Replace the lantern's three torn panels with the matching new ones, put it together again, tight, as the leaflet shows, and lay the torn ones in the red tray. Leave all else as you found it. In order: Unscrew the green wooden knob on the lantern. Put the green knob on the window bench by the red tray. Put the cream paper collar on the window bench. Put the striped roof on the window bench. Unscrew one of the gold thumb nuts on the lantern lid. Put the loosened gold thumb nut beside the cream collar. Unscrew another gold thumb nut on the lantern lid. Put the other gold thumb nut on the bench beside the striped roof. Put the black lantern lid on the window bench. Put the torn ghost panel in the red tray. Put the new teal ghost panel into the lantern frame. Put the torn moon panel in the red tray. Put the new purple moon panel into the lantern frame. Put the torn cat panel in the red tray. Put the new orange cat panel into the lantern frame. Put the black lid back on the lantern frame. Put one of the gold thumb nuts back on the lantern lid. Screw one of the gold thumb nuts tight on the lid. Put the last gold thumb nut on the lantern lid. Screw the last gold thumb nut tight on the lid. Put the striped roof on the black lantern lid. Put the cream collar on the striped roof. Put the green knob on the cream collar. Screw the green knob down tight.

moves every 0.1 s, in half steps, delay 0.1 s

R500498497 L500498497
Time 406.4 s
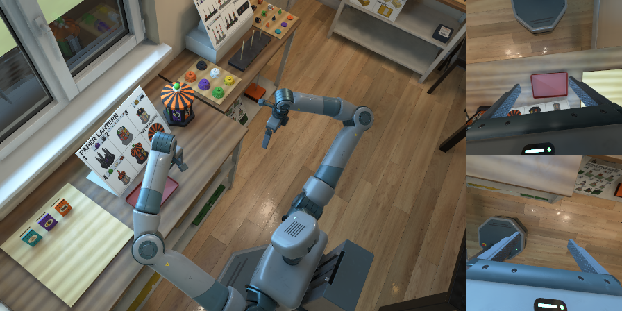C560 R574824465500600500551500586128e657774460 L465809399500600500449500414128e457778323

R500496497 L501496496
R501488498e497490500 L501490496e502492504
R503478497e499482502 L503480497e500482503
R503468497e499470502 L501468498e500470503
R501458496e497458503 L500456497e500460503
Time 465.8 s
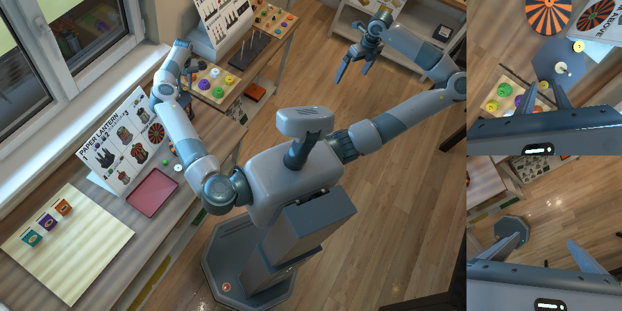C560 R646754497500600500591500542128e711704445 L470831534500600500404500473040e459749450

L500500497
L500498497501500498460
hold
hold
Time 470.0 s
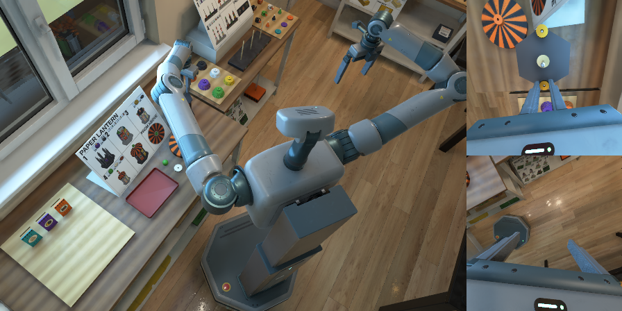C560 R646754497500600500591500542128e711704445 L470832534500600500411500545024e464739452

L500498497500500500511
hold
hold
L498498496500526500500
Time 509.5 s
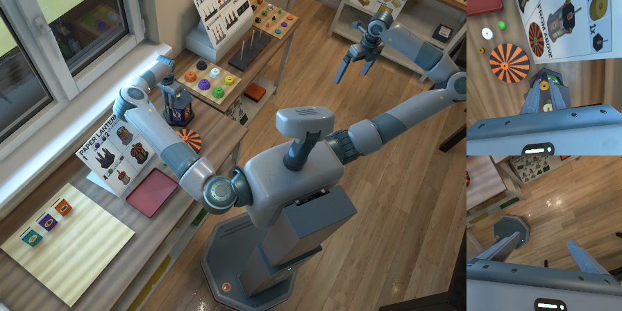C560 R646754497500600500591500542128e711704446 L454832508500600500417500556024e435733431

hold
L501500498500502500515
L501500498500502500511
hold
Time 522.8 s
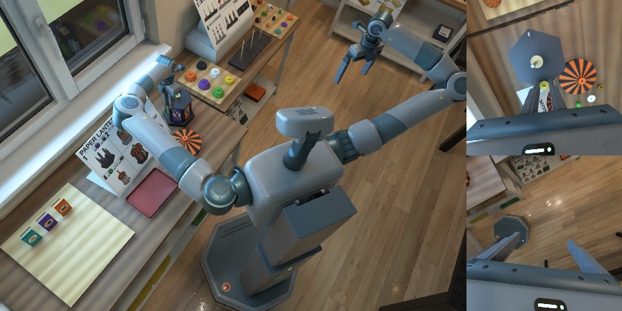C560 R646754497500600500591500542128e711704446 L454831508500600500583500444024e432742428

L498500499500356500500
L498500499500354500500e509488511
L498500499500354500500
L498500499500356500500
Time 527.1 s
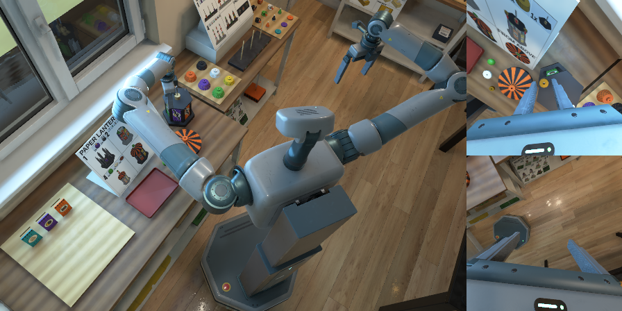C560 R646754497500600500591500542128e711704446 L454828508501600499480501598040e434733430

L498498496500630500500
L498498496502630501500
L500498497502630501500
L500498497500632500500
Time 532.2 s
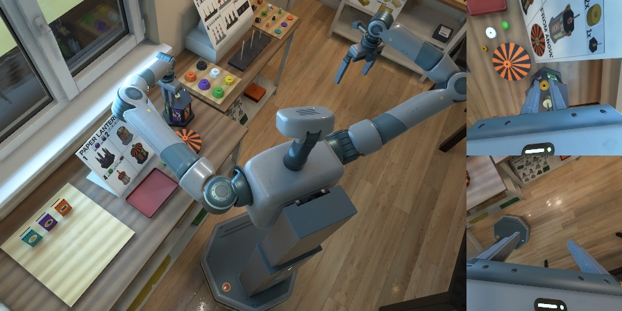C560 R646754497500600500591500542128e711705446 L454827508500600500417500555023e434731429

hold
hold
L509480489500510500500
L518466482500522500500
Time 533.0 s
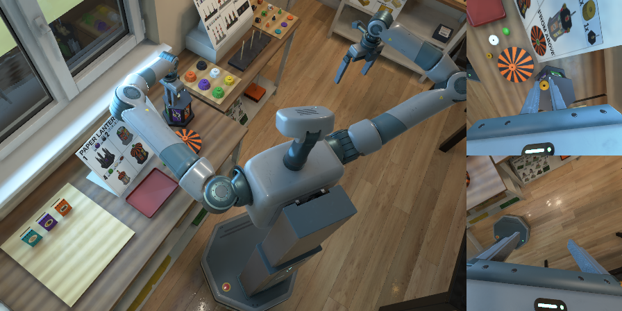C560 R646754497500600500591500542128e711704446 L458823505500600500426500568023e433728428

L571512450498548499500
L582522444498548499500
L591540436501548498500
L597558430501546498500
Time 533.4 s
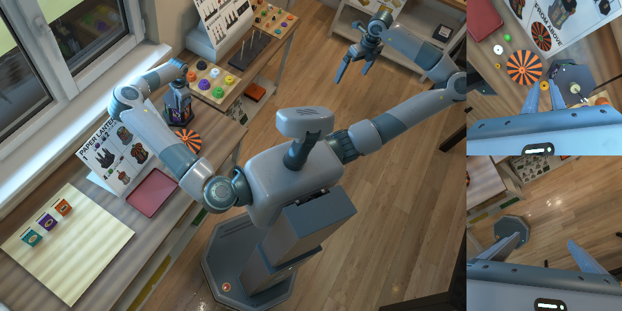C560 R646754497500600500591500542128e711704446 L469825498500600500447500585023e433727426

L596576427500542497500e513530522
L594586430498540499500
L591588433498540499500
L589586436500542500500
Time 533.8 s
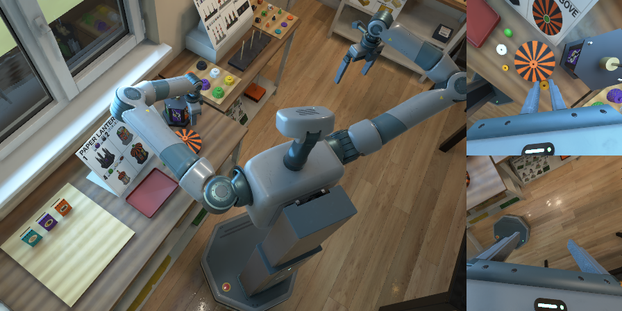C560 R646754497500600500591500542128e711704446 L484836487500600500470500595023e434731429

L583582440500544500500
L578576443501546498500
L568580451500544497500e537552537
L559586456500538497500e529572530
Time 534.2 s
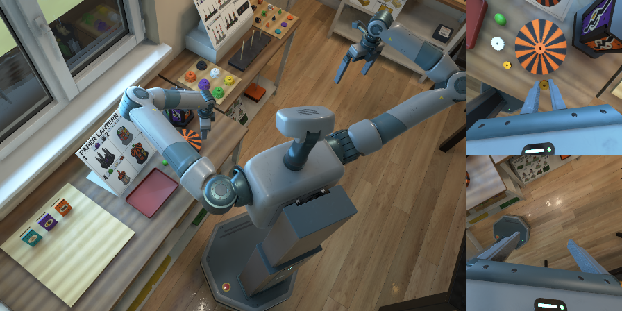C560 R646754497500600500591500542128e711704446 L498850477500600500493500600023e439739435

L539586470500526500500e518588516
L523576480500514500500e508584506
L508558491
L501542496
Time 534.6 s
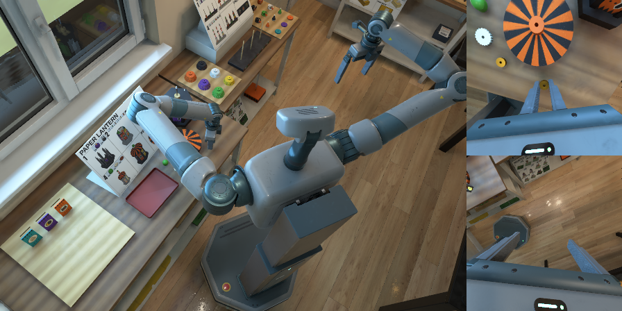C560 R646753497500600500591500542128e711704446 L506863472500600499511501599023e442750438

hold
hold
hold
hold
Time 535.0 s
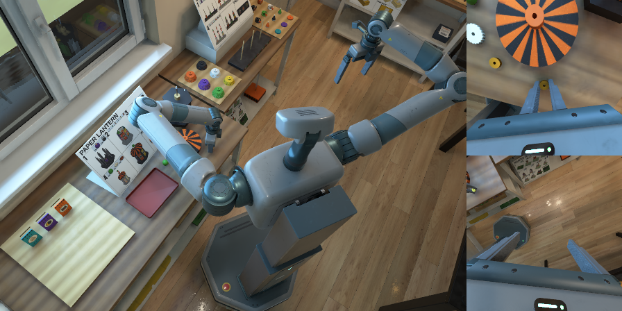C560 R646754497500600500591500542128e711704445 L506869472500600499511501599023e443755438

L500500497500500500514
L500500497500500500513
hold
hold
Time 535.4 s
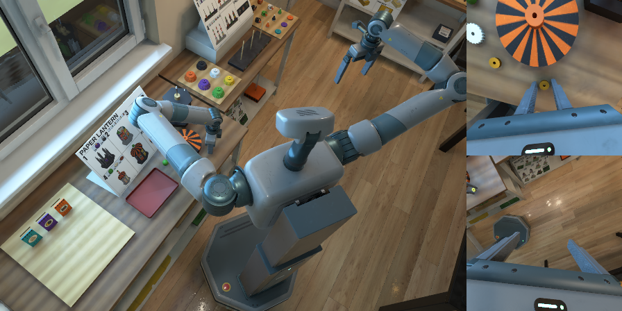C560 R646754497500600500591500542128e711704445 L506869472500600499511501599037e443755438

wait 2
L496464502
L492430509501500498504
Re499498504 L481396523e482426487
L467382535500500500500
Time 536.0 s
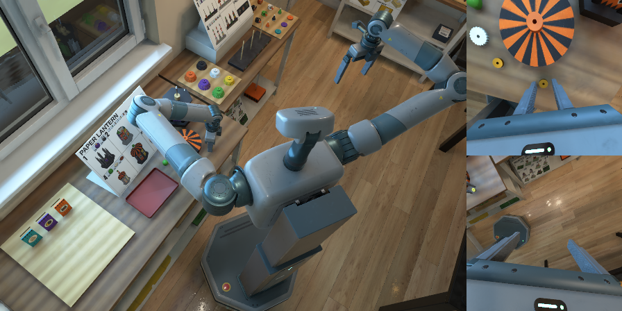C560 R646754497500600500591500542128e711704445 L506863473500600500511500599040e442753438

L455372546
L446372551
L442374556
L439380559500500500505
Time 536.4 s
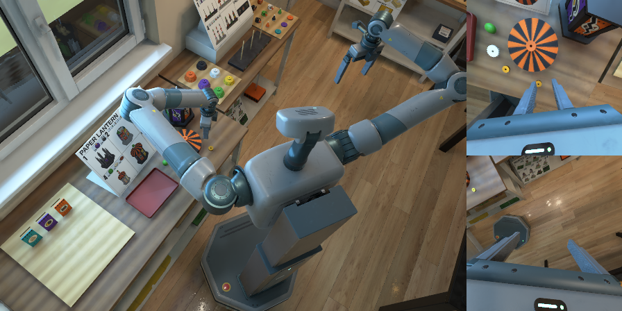C560 R646754497500600500591500542128e711705446 L499843480500600500511500599040e438739434

L437384565e493438481
L433390572500500500497
L427396580
L421406583
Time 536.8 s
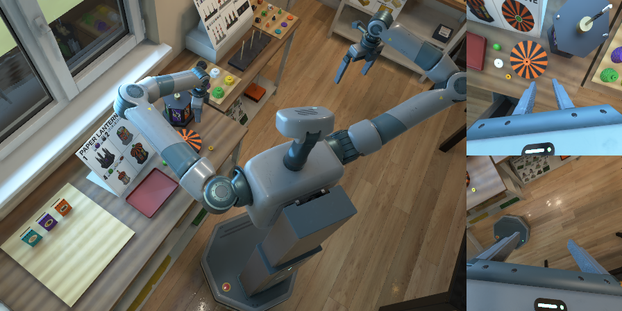C560 R646754497500600500591500542128e711705446 L488825491500600500511500599043e436729431

L416414586
L412422588
L412432591
L413446589
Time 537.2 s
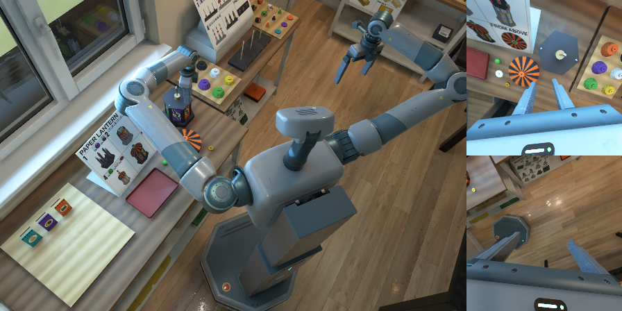C560 R646754497500600500591500542128e711705446 L475811506501600499511501599043e438725431

L423466581
L436486566
L458506543
L477520520
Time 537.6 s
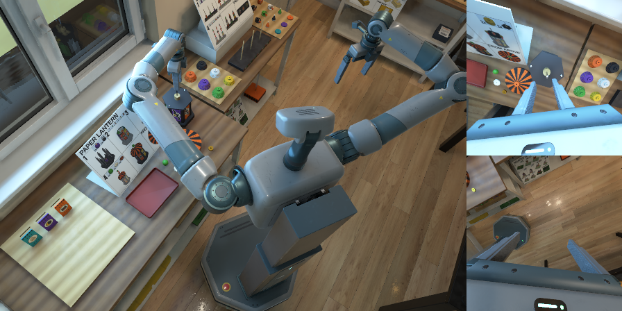C560 R646754497500600500591500542128e711705446 L463805519501600499511501599043e443726436

L492520506
hold
hold
hold
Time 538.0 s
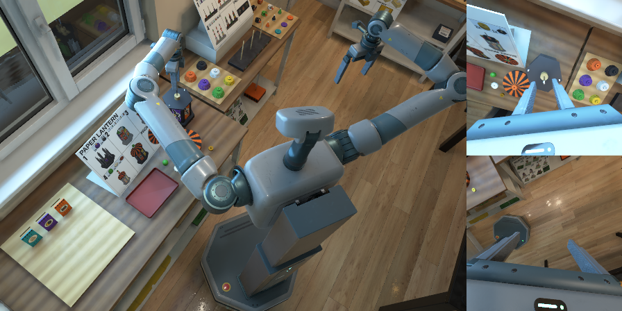C560 R646754497500600500591500542128e711705446 L462808521501600499511501599043e444729438

hold
L501524496
L504550495
L504576495
L503588497
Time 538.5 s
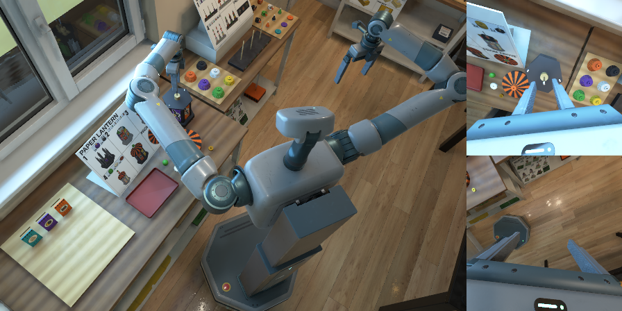C560 R646754497500600500591500542128e711705446 L462811521500600499511500599043e444731438

L501588498
L500582497
L500562497
L500542497
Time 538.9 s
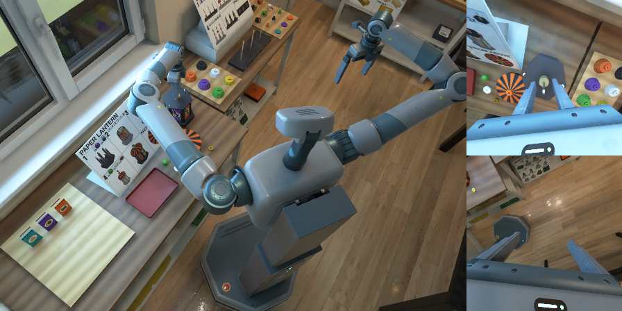C560 R646754497500600500591500542128e711705446 L462826521500600499511501599043e444739440

L500524497
hold
hold
hold
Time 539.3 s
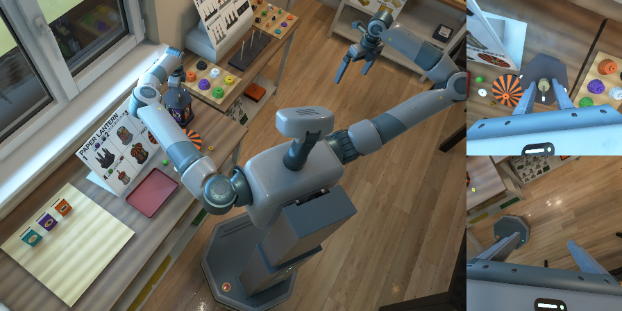C560 R646754497500600500591500542128e711705446 L462831521500600500511500599043e445742440

L500498497500500500460
L500498497500500500460
L500498497500500500462
hold
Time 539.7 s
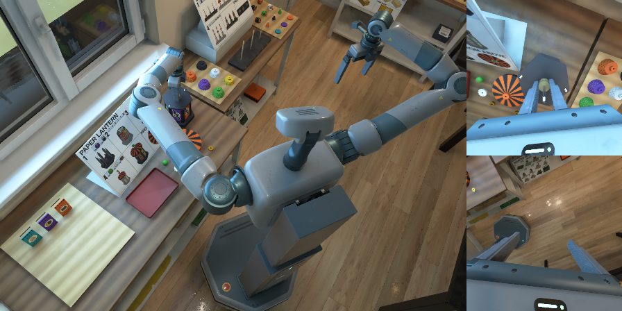C560 R646754497500600500591500542128e711705446 L462832521500600499511501599027e445742440

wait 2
L500470497e503482500
L505444494e501466498
L531432482e498450493
L564442471
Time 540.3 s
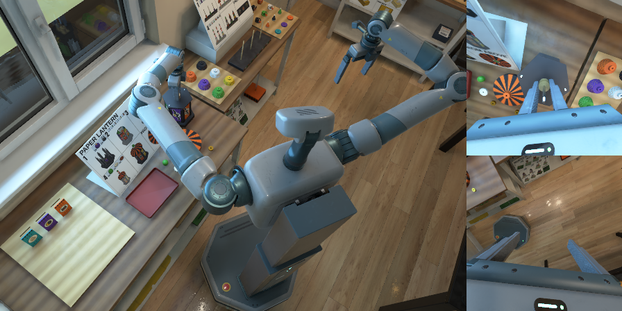C560 R646754497500600500591500542128e711705446 L463829521500600499511501599027e445740440

L596464458
L616484454
L627500450
L628514449
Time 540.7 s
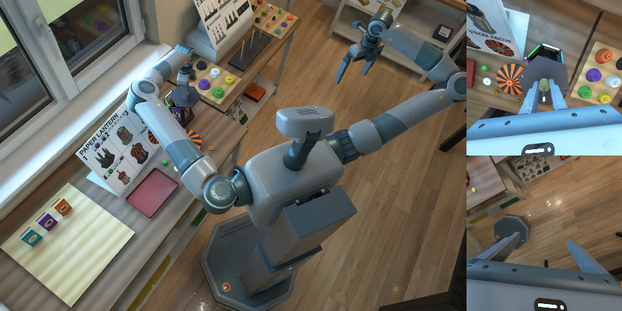C560 R646754497500600500591500542128e711705446 L475821516500600500511500599027e444732439

L619534449
L608556453
L585586459
L564608468
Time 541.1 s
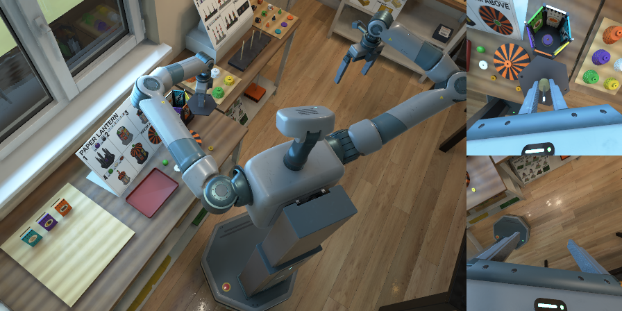C560 R646754497500600500591500542128e711704446 L495826508500600500511500599027e448732442

L546624476
L540628484
L532626488e530576520
L525618490
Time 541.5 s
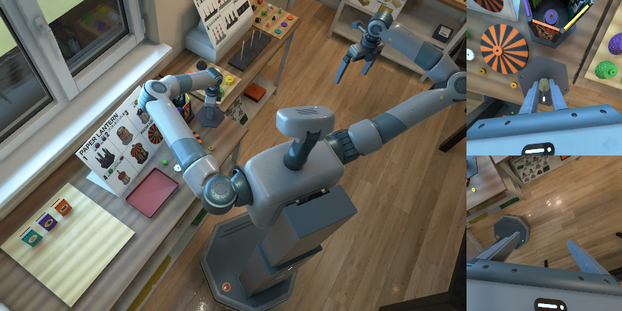C560 R646754497500600500591500542128e711704446 L504845504500600499511501599027e453743446

L515598492
L505580494
L500554497
L497536497
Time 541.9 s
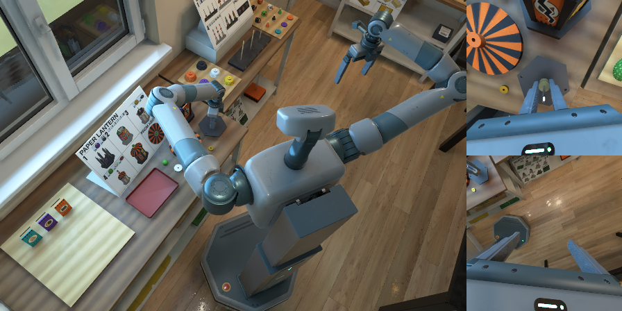C560 R646754497500600500591500542128e711704446 L508862503500600499511501599027e457753449

hold
L500508497
hold
hold
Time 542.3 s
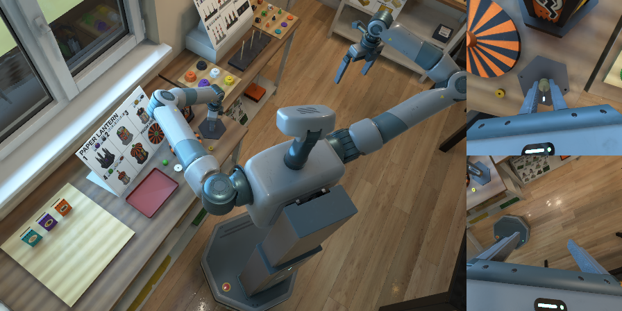C560 R646754497500600500591500542128e711704446 L507867503500600499511501599027e458757449

hold
L500502497500500500515
L500502497500500500513
hold
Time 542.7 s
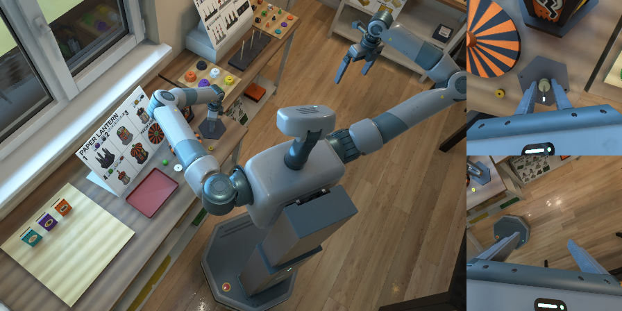C560 R646754497500600500591500542128e711704446 L507867503500600499511501599042e458757449

hold
hold
hold
L498498499
hold
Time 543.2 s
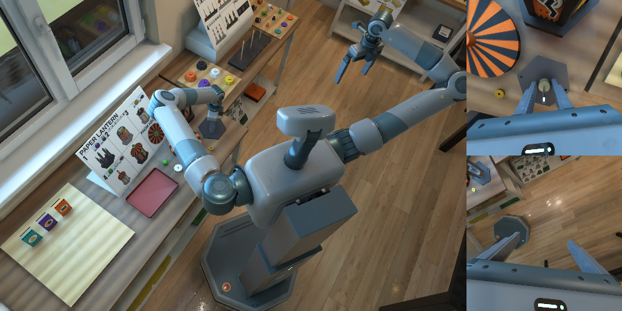C560 R646754497500600500591500542128e711704446 L508867503500600499511501599040e458757449

hold
hold
L500464497
L500428497
